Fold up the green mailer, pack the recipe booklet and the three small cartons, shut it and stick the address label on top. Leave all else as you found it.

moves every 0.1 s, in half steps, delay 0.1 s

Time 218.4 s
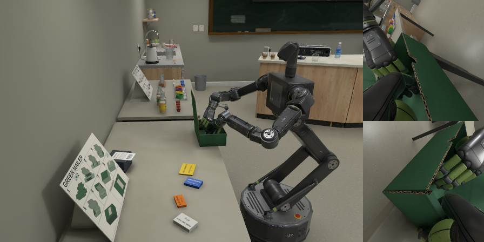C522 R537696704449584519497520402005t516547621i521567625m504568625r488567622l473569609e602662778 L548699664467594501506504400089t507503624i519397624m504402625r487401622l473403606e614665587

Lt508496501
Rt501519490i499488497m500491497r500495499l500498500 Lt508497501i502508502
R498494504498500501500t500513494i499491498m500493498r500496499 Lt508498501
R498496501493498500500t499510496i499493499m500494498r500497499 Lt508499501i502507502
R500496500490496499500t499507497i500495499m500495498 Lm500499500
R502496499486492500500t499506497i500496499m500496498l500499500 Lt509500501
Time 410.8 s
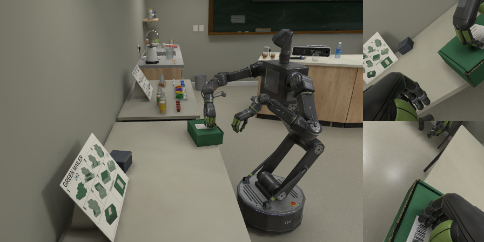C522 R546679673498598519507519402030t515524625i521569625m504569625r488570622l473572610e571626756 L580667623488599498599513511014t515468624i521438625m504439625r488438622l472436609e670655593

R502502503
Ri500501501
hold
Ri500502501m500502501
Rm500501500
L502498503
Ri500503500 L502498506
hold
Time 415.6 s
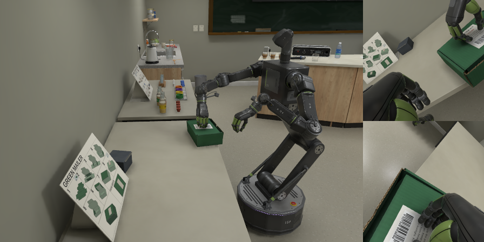C522 R534679672499598518507519402029t515524624i521568625m504568625r488570622l473572610e572626748 L580667624487599498599513511014t515468624i521438625m504439625r488438622l472436609e670656593

R466514498i500514501m499509502
R467512505503500501500
R473512513i500510501
R480512525i499507500m500504501
R487512535i499503500m500502501
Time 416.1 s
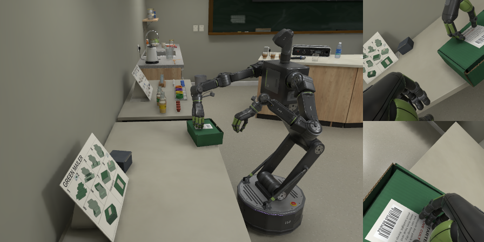C522 R527678671499598518508518402037t515524624i522578627m504575627r488570622l473572610e573623741 L580667623487599498599513512014t515468624i521438625m504439625r488438622l472436609e670655593

R490510540i499498500m500499501
R491508541i499493500m500497500
R494508542i499490500m500496500
R496506541i499489499m500495499
R497504535i499490499m500496499
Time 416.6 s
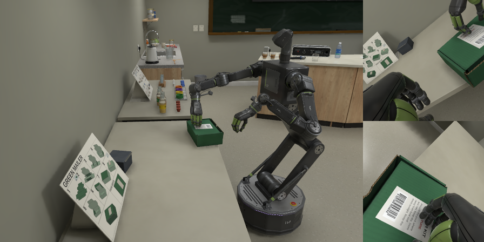C522 R525678680499598518507518402036t515524624i521577626m504573627r488570622l473572610e572624749 L580667623488599498599513511014t515468624i521438625m504439625r488438622l472436609e670656593

R499502527i500492499m500497499
R500500519m500498499
Ri501499500
Ri500501500
Ri500502500
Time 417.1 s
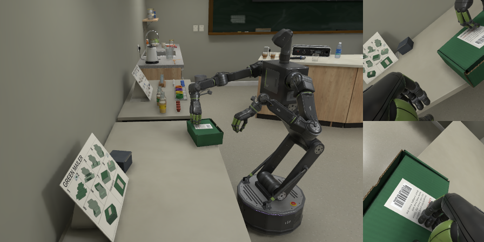C522 R524678685499598519507519402029t515524624i521567625m504569625r488570622l473572610e571625754 L580667623488599498599513511014t515468624i521438625m504439625r488438622l472436609e670655593

hold
R501504502i501503500m500501500
R502512503
R500518504
R502516506i500504501m500502501
R504514507i500506502m500503502
R510514508
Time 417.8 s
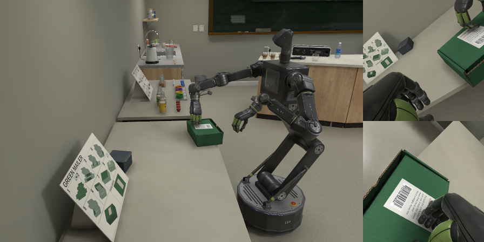C522 R524679684498598518507518402027t515524624i521566624m504567624r488570622l473572610e571626753 L580667623487599498599513511014t515468624i521438625m504439625r488438622l472436609e670655593

R514516507i501507502m500504502
R519516507i501508502m500504502
R520516506m500505502
R520516506i501509503
R520516506i501510503m500506503
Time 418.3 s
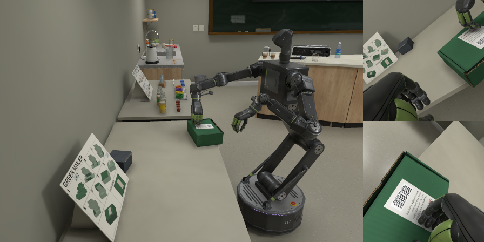C522 R526679685498598518506518402027t515524624i521566624m504567624r488570622l473572610e571627756 L580667624488599498599513511014t515468624i521438625m504439625r488438622l472436609e670655593

R522516505i501511503
R522516505i502511502m500505502
R520518506i502512502m500505502
R518518505i502511501
Ri502511501
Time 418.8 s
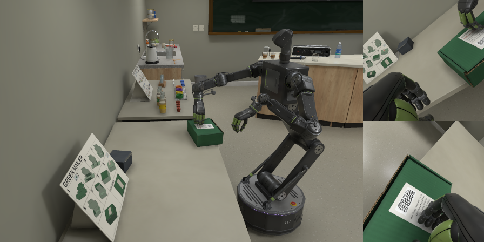C522 R530678685498598518506518402029t515524624i521568626m504569626r488570622l473572610e571627760 L580667624488599498599513511014t515468624i521438625m504439625r488438622l472436609e670655593

Ri502511501
hold
Rm501505501
R509514503t500489500i501523500m501516501r500511500l499511500 L499504510499500503500
R508508505t500480500i501535497m501523500r500517501l500517500 L500514526500500507500
R507500503i501538496m501524500 L497530547498502516500
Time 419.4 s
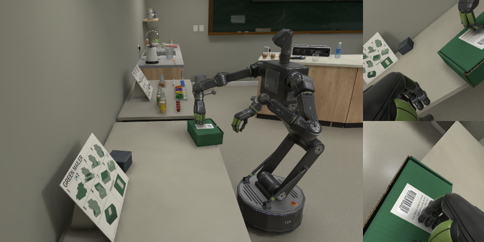C522 R531678685498598518506518402033t515523625i521570625m504571625r488572622l473574610e571628760 L580667624487599498598513511014t515468624i521438625m504439625r488438622l472436609e670656593

R506490501i500531495m501525498r500511499 L492546569497502525500
R504480502502502499500i500516496m500519498l500504499 L490554585498502530500
R501472509500506500500i499490502m500510498r500503499 L494554590497504533500
R501470521498514504500i499482504m499492501 L494550590496504534500
R503472534496524505500i499482504m499487502 L489546590496502534500
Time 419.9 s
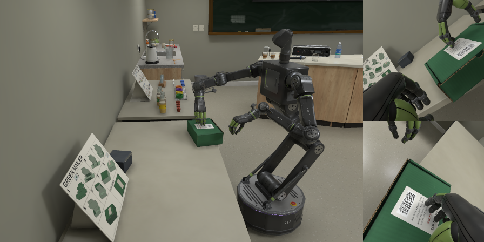C522 R531675685499598519505519402086t515504624i522608622m505604624r488590621l473591609e571626761 L577680643464593498593536509014t515468624i521438625m504439625r488438622l472436609e678670607

R502476544493530504500m499488502 L482542590497502535500
R502480547491532504500 L477538589495504537500
R502480547491532504500 L475534583495504537500e526532607
R502480547493532504500 L476528573497502533500e517522601
R503480546493532504500 L478520555498502523500e501514571
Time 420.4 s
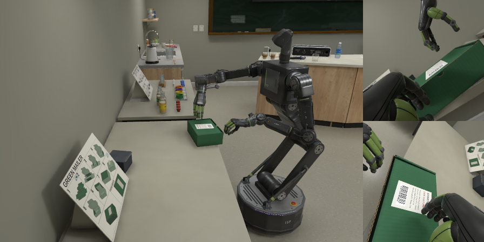C522 R532668697499599513477512403070t515504624i521590626m504590626r488590621l473592608e573626779 L571691667436577496576564505014t515468624i521438625m504439625r488438622l472436609e688683636

R503480546492534503500 L477510527499502513500e482508528
R504484547493534504500 L474502505499502506500e475504502
R510488548493532504500 L472498494e472502494
R519492555493532504500 L475498490e472502494
R526500562493534504500 L475498490e472502494
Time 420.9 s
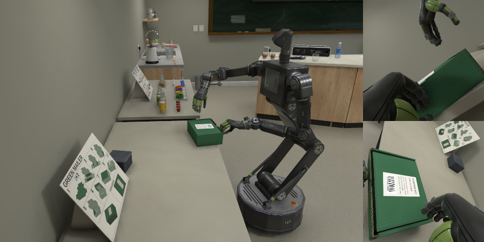C522 R533664710498600506447504415070t515504624i521590626m504589626r488590621l473592608e578625795 L564694675427569497569573503014t515468624i521438625m504439625r488438622l472436609e685686645

R529504567493534504500 L473498491e468500487
R531508566492532503500 L471498492e460498476
R532508565493532504500 L470500491e460498476
R532508565493532504500 L472500490m500499500e467498486
R531506566493532504500 L473498491e471498495
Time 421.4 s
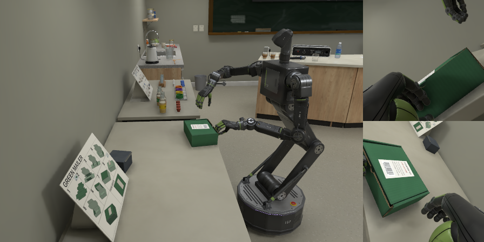C522 R541666728494600500423495436070t515504624i521590626m504589626r488590621l473592608e591625814 L555694673427569497569573503014t515468624i521438625m504439625r488438622l472436609e676686641

R530506564493532504500 L473498491e473498499
R526506555494528502500 L477498494e476498499
R519504537496520500500 L484498494m500498501e483498499
R511502521498512501500 L492498495e490498499
Le496500500
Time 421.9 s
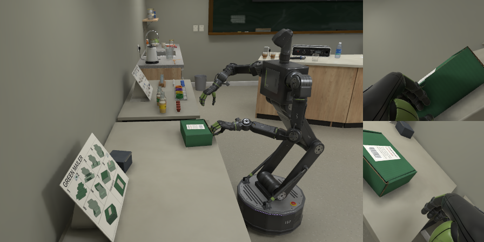C522 R548668743490599496409489459070t515504624i521590626m504589626r488590621l473592608e604622826 L548694671428569497569573503014t515468624i521438625m504439625r488438622l472436609e669685640

hold
L502498499
hold
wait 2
L502498496
Lm500499500
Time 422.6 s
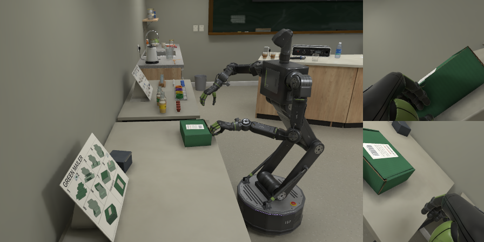C522 R548668745490599496408489461070t515504624i521590626m504589626r488590621l473592608e605622827 L548694671427569497569573503015t515468624i521438625m504438626r488438622l472436609e669685640

Lm499500500
Lm499500500
Lm500501500
Lt500507500i500493500m501493500r500493500l500493500
L509492496t500518500i500482500m501485500r500486500l500486500
L520486494m500485500l500485500
L533480493t500511500m500485500r500489500l500489500
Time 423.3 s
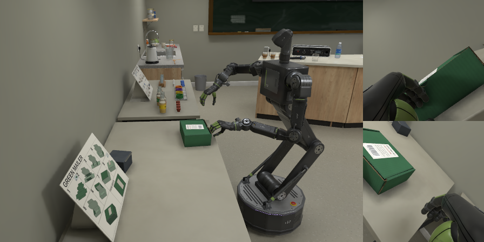C522 R548668744490599496408489461070t515504624i521590626m504589626r488590621l473592608e605622827 L549693670427569497569573503036t515479624i521427625m504429625r488428622l472426609e669685639

L542474485501498497500
L545466466501498490500m500497500
L541460445502498482500m500501500e506470413
L538458426504498473500e494454395
L537458414503498467500e487444392
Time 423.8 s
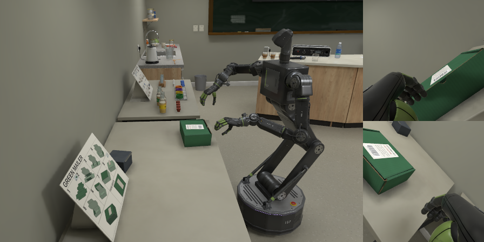C522 R548668745490599496408489461070t515504624i521590626m504589626r488590621l473592608e605622827 L560685661435576497576565505051t515486624i521421625m504420625r488421622l472419609e674681626

L536458412503498465500e486434397
L537458414503496465500e487428406
L539458420503496465500
L542458428505496463500
L540458433505496463500
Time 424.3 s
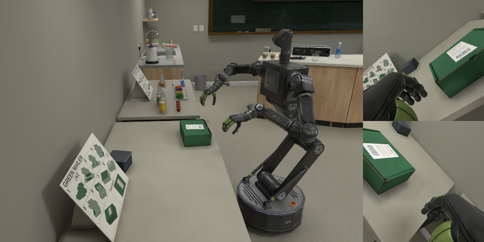C522 R548668744490599496408489461070t515504624i521590626m504589626r488590621l473592608e605622827 L571675637463593497593537509050t515486624i521421625m504420625r488420622l472419609e671663599

L538462437503498465500
L530470450503498472500
L520480468502498482500
L511490484
L504496495501500497500
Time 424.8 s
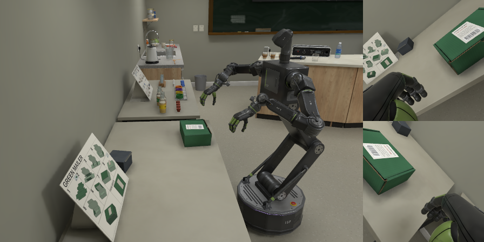C522 R548668744490599496408489461070t515504624i521590626m504589626r488590621l473592608e605622827 L579667624488599498599512512050t515486624i521421625m504420625r488420622l472419609e670648588

hold
L501498502
hold
hold
hold
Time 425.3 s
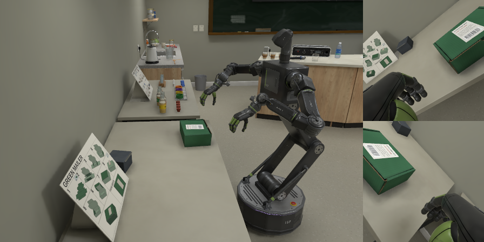C522 R548668744490599496408489461070t515504624i521590626m504589626r488590621l473592608e605622827 L579667623488599499599512512050t515486624i521421625m504420625r488420622l472419609e670647587

L501498502
hold
hold
L503498501
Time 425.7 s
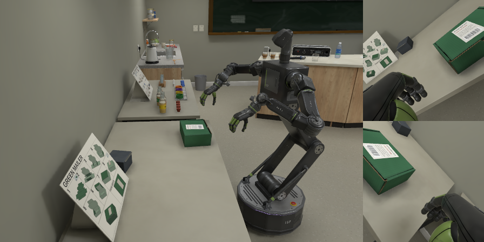C522 R548668744490599496408489461070t515504624i521590626m504589626r488590621l473592608e605622827 L579667623488599499599512512050t515486624i521421625m504420625r488420622l472419609e670647588

hold
hold
hold
hold
hold
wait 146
done
